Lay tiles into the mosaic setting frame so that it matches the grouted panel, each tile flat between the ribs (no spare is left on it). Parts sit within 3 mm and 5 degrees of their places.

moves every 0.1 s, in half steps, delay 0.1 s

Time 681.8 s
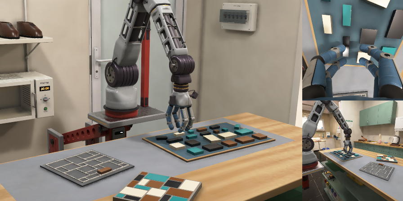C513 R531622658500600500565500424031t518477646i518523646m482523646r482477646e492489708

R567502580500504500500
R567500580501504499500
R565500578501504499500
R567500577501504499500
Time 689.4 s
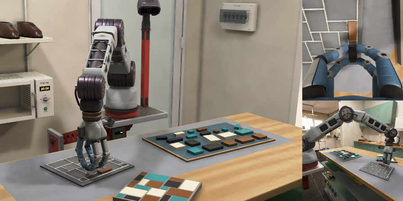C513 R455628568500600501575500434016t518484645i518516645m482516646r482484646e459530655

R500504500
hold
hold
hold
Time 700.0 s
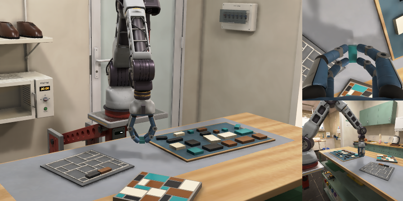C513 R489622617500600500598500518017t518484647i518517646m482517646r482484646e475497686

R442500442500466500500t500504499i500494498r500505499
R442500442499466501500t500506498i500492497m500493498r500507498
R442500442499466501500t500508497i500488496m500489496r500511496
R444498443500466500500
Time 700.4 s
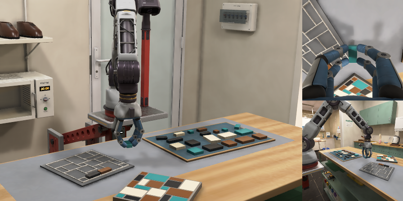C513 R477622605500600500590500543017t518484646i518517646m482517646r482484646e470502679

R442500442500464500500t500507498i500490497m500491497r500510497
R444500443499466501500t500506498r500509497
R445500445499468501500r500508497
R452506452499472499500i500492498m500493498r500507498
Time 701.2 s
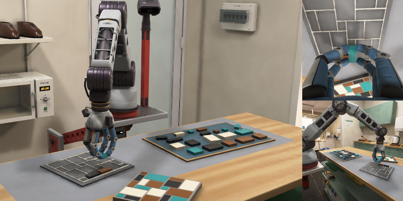C513 R458626585500600500566500575017t518484647i518517646m482517646r482484646e461515666

R501518501t500503499i500496499m500496499r500503499
R501508501t500502499i500497499m500498499r500502499
hold
Ri500498499m500499499r500502499
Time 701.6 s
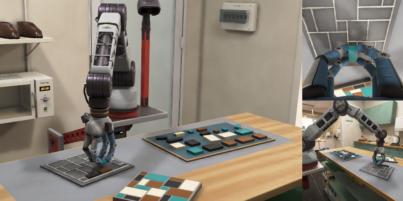C513 R458629585500600500566500575018t518484647i518517647m482517646r482483647e461516665

Ri500496499m500497499r500503499
Rt500505498i500493497m500494498r500506498
R500502500t500507497i500490496m500491497r500509497
R499504499i500489496m500490497
R499508499t500507498m500490497r500510497
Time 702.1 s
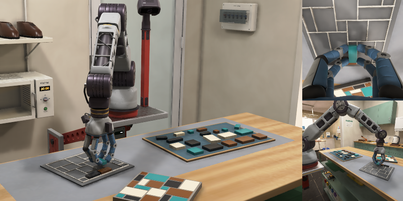C513 R458630585500600500566500575017t518484646i518517646m482517646r482484646e461516665

R499512501t500508497i500488496m500489496r500511496
R499514501
R500514500
R500512500t500507497i500490496m500491497r500510496
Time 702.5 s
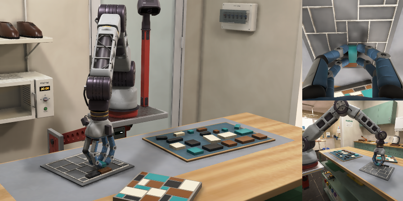C513 R458632585500600500566500575016t518484646i518516646m482516646r482484646e461517664

R500508500t500507498i500490497r500509497
hold
hold
hold
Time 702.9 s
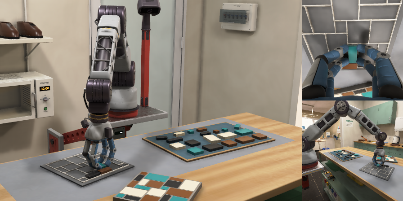C513 R458634585500600500566500575017t518484647i518517646m482516646r482484646e461518663

Rt500505498i500493498m500494498r500506498
Rt500502499i500498499m500498499r500502499
Rt500499500i500501500m500501500r500499500
hold
Rt500499500i500501500m500501500r500499500
Rt500499500r500499500
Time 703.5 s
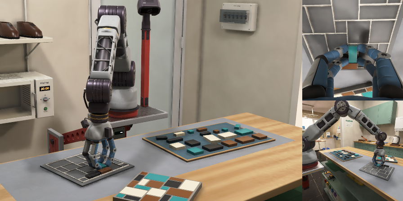C513 R458634585500600500566500575020t518483647i518518647m482518646r482482646e461518663

Rt500497500i500503500m500503500r500497500
Rt500494500i500505500m500505500r500495500
hold
Ri500503500
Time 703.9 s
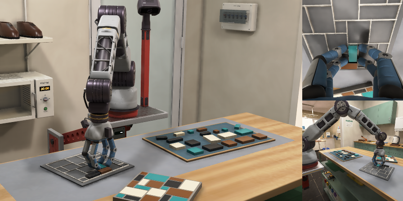C513 R458634585500600500566500575027t518479647i518522647m482521646r482479646e461518663

hold
Rr500499500
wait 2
R500492500
R501482501
R500466500
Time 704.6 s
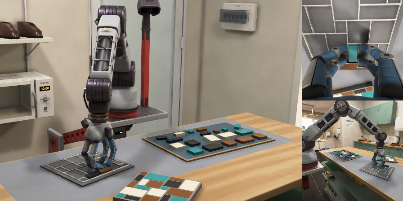C513 R458633585500600500566500575031t518476647i518523647m482523646r482477647e461517664

R503456503
R517452515500508500500
R534458531501516499500
R551474548501526499500
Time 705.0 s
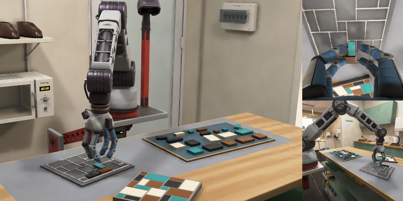C513 R461624588500600500569500572031t518476647i518524647m482523646r482477647e463511669

R563490561500532500500
R571498567500536500500
R569500567500536500500
R569502567500536500500
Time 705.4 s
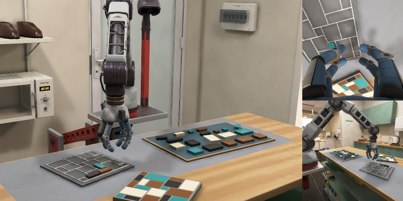C513 R472621599500600499582500557031t518476647i518524647m482523646r482477647e468504676

R569500567501536499500
R570500566501536499500
R570500566501536499500
R573500566500536500500
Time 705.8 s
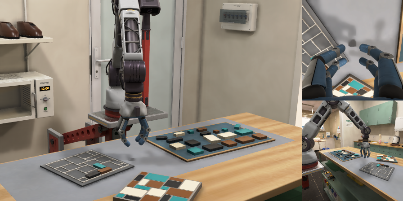C513 R489622615500600499596500530031t518476647i518524647m482523646r482477647e477497687

R570500566500536500500
R570500566501534499500
R569500567501534499500
R571500567501536499500
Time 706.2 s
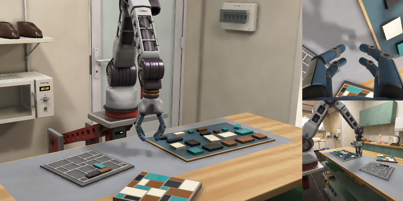C513 R502622627500600499600500507031t518476647i518524647m482523646r482477647e481494693

R571500567501536499500
R570500566501536499500
R569500564500536500500
R569500564500536500500
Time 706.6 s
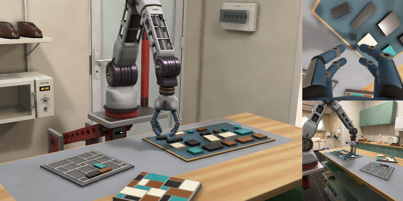C513 R519622644500600500597500477031t518476647i518524647m482523646r482477647e489491703

R570500566501536499500
R570500566501536499500
R570500566501536499500
R570500566501536499500
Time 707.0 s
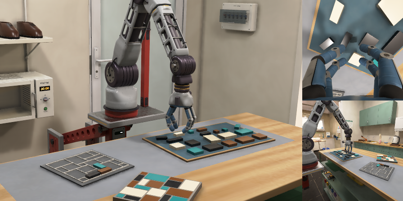C513 R532622656499600500589500455031t518476647i518524647m482523646r482477647e494490708

R569500567500536500500
R569500567500536500500
R567500566501536499500
R566504562501534499500
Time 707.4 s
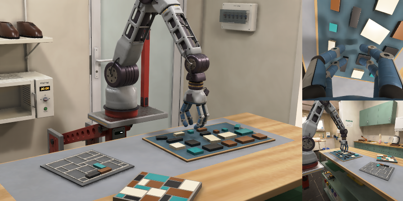C513 R547622671499600500574500433031t518476647i518524647m482523646r482477647e500489714

R562512557500530497500
R543532540500522497500
R521550519501512499500
R505552506
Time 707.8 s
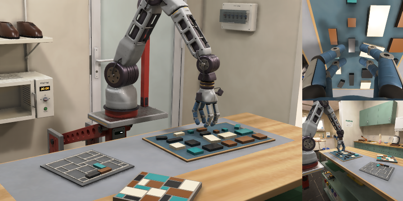C513 R559626682500600500557500418031t518476647i518524647m482523646r482477647e509493716

R500540503500500500500
R499524501
R500512500
hold
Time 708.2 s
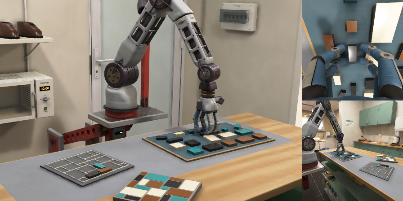C513 R560634683500600500557500418031t518476647i518524647m482522646r482477647e513495714

Rm500503501
hold
Rm500504502
Rt500502500i500498500m500502502r500502500
Rt500505500i500495500m500498501r500505500
Rt500505500m500496501
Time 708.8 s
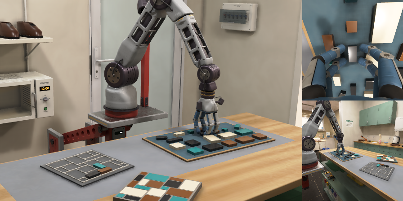C513 R559634683500600500557500418028t518478647i518522647m482520646r482478647e513495714

Rt500505500i500495500m500496500r500505500
Rt500503499i500496499m500496499r500504499
Rt500506498i500491497m500491497r500509497
Rt500509496i500487495m500487495r500513495
Rt500509497
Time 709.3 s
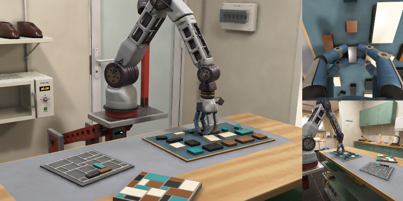C513 R559634683500600500557500418017t518484646i518516646m482516646r482483646e513495714

Rr500512496
Rm500488496
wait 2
R500492500
R500482500
R499466499
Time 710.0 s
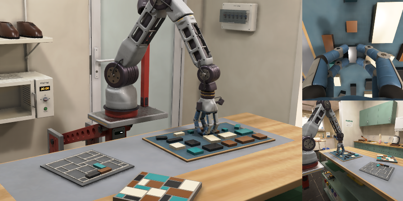C513 R559633683500600500557500418016t518484646i518516646m482516646r482483646e512494715

R497456497500498500500
R486450488500492500500
R474454472500486500500
R457472458500476500500
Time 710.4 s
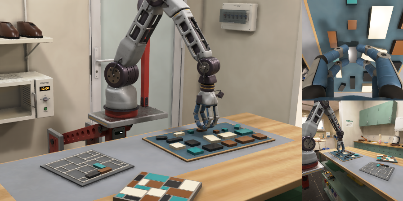C513 R558625682500600500559500419016t518484646i518516646m482516646r482483646e507491717

R445492450501468501500
R441500446500466500500
R442498444500466500500
R441500446499464501500
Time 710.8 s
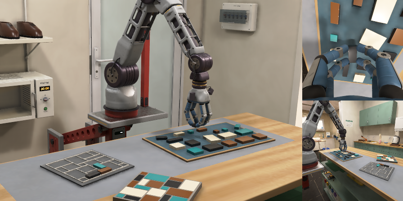C513 R548621672500600500575500433016t518484646i518516646m482516646r482483646e500489714

R441500446499464501500
R441500446500464500500
R442500444500466500500
R439500444499466501500
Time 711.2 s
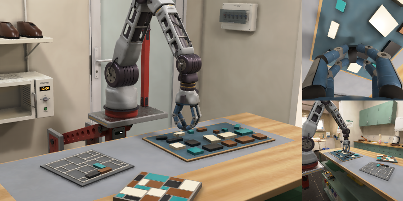C513 R534621659501600501591500458016t518484646i518516646m482516646r482483646e493489708

R439500444499464501500
R439500444499464501500
R439500444499466501500
R441500446500466500500
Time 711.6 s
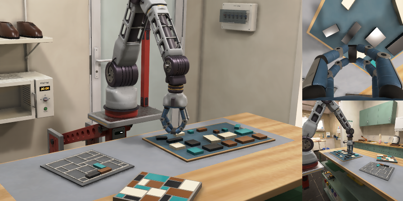C513 R522621648500600500598500480016t518484646i518516646m482516646r482483646e489490704

R441500446500464500500
R441500446499464501500
R439500444499466501500
R441500443499466501500
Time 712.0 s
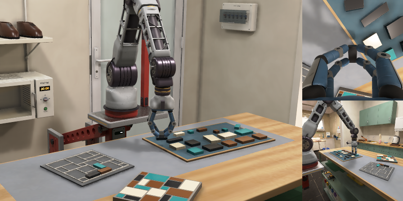C513 R508621635500600500600500509016t518484646i518516646m482516646r482484646e483492696

R441500443499466501500
R441500446500464500500
R441500446500464500500
R442500444499466501500
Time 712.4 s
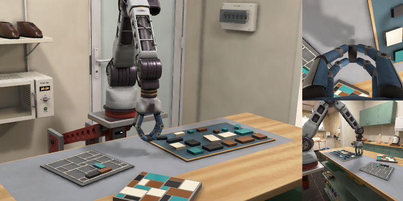C513 R495621623501600500594499534016t518484646i518516646m482516646r482484646e478495689

R441500443499466501500
R441500443500466500500
R439500444500466500500
R441502446499466501500
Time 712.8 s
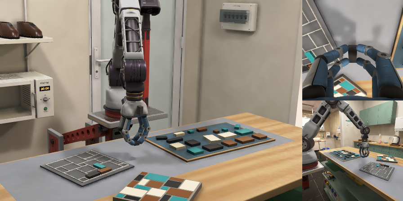C513 R483621610501600500582499557016t518484646i518516646m482516646r482484646e472500682

R445504450499468501500
R457516460499474501500
R468530472500482500500
R483536485500490500500
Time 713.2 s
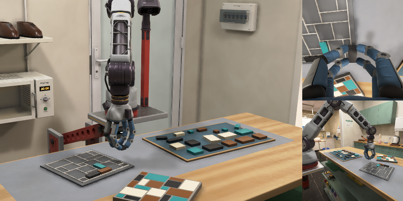C513 R472624601500600500568500573016t518484646i518516646m482516646r482484646e468505675

R495534494
R500522500
R500512500
hold
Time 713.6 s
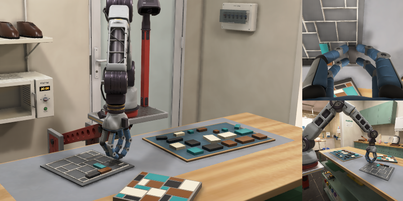C513 R471630600500600500566500575016t518484646i518516646m482516646r482484646e468507673

hold
hold
hold
R500502500
R500506500
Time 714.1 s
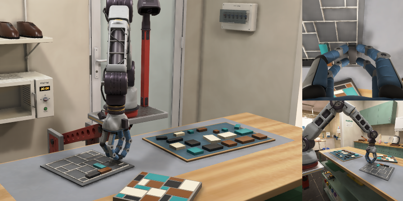C513 R471630600500600500566500575016t518484646i518516646m482516646r482484646e468508673

R500510500
R500512500
R500512500
R500510500
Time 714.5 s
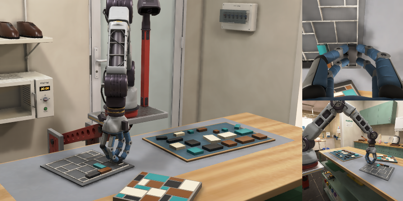C513 R471633600500600500566500575016t518484646i518516646m482516646r482484646e468509672

R500508500
hold
R500502500
hold
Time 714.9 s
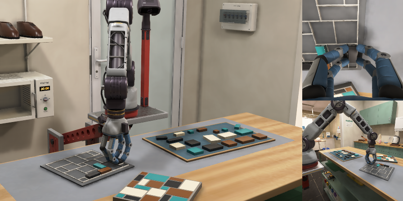C513 R471634600500600500566500575016t518484646i518516646m482516646r482484646e468509671

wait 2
Rt500504499i500494499m500494498r500506498
Rt500499500i500499500m500499500r500501500
Ri500501500m500501500r500499500
hold
Rt500499500i500501500m500501500r500499500
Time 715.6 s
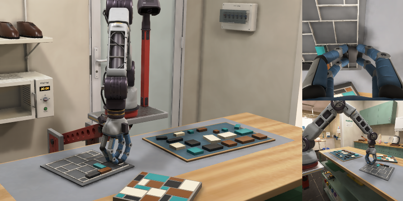C513 R471634600500600500566500575019t518482646i518518646m482517646r482482646e468509671

Ri500501500m500501500r500499500
Rt500495500i500505500m500504500r500495500
Rt500496500i500504500r500496500
Rm500504500
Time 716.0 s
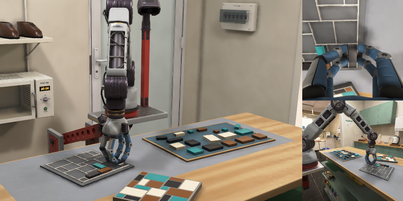C513 R471634600500600500566500575022t518481646i518519646m482518646r482481646e468509671

Ri500502500m500503500
Rt500499500r500499500
hold
Rm500501500
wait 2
R500492500t500501500i500499500m500499500r500501500
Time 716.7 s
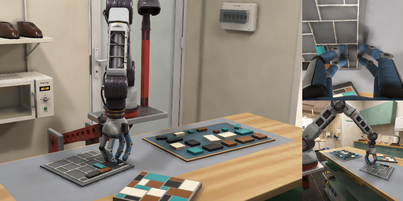C513 R471634600500600500566500575030t518477646i518523646m482523647r482477646e468509671

R500480500t500504499i500494499m500493499r500506499
R500464500t500501500i500499500m500499500r500501500
R501456501t500502499i500497499m500497499r500503499
R510454510500508500500t500499501i500502501m500502501r500498501
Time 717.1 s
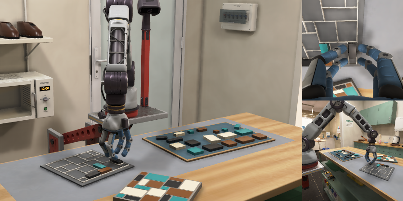C513 R471627600500600500566500575025t518479646i518520646m482520646r482480646e468506674

R519458520500518500500
R529474531500528500500
R534492536500532500500
R538500541500534500500
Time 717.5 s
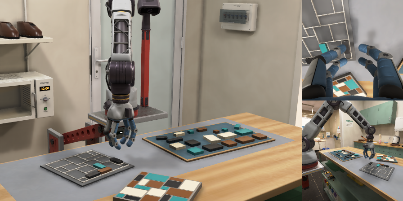C513 R476621606500600500579500562027t518478647i518522647m482522647r482478647e470501680

R538500541500536500500
R537500539500536500500
R537502539501536499500
R538500541501536499500
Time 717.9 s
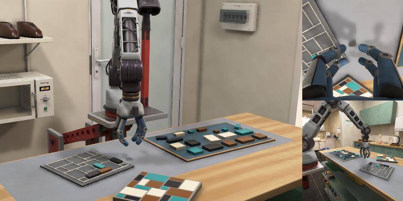C513 R483622613500600499591500542027t518478647i518522647m482522647r482478647e473498684

R537500542500536500500
R537500542500536500500
R538498541500534500500
R538500541501534499500
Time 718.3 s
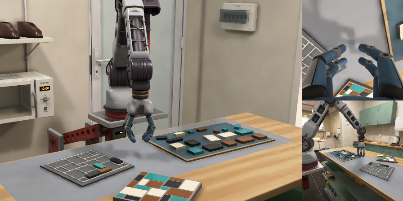C513 R491622622500600499599500516027t518478647i518522647m482522647r482478647e476495690

R538500541501536499500
R537502539500536500500
R537500539500536500500
R537500542501536499500
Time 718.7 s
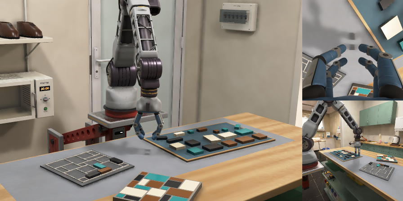C513 R499622631500600499599500490027t518478647i518522647m482522647r482478647e480493695

R538500541501536499500
R537500539500534500500
R537498539500534500500
R537498542500536500500
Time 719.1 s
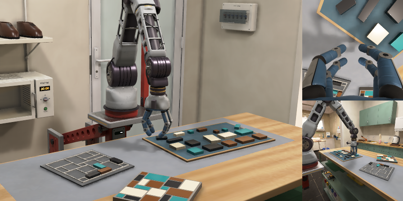C513 R507622640500600500593500464027t518478647i518522647m482522647r482478647e483490700

R537500542501536499500
R536500541501536499500
R537500539500536500500
R538500541500534500500
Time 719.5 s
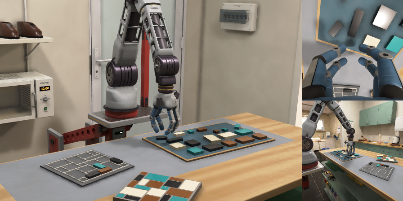C513 R516621650500600500579500438027t518478647i518522647m482522647r482478647e486489706

R538502541501534499500
R534504539501534499500
R533512535500532500500
R523532525500522500500
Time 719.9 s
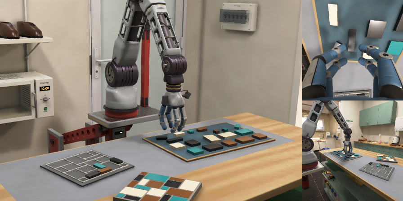C513 R523622657500600500563500422027t518478647i518522647m482522647r482478647e489488708

R512552513500512500500
R504552504
R501540501
R500524500
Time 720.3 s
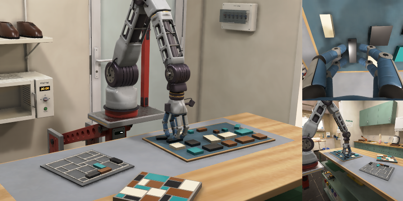C513 R525633660500600500557500417027t518478647i518522647m482522647r482478647e495492703

R500512500
R500504500
hold
hold
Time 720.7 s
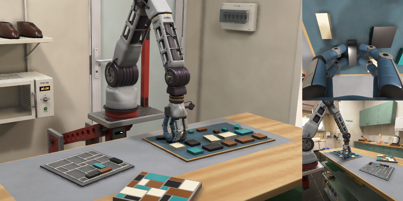C513 R525634660500600500557500418027t518478647i518522647m482522647r482479647e496493702

hold
Rt500504500i500496500m500495500r500504500
Rt500503499i500496499m500496499r500504499
Rt500506498i500491497m500490497r500509497
Rt500510497i500486495m500486495r500514495
Rt500509497m500487495
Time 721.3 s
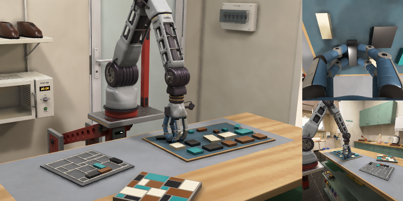C513 R525634660500600500557500418019t518482646i518517646m482517646r482483646e496493702

Rr500512496
hold
hold
R500492500
R500482500
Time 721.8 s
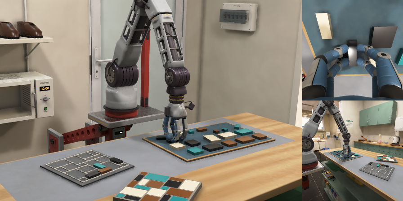C513 R525634660500600500557500418017t518484646i518516645m482516646r482484646e495492703

R500466500
R496456498
R481452488500498500500
R460458472500496500500
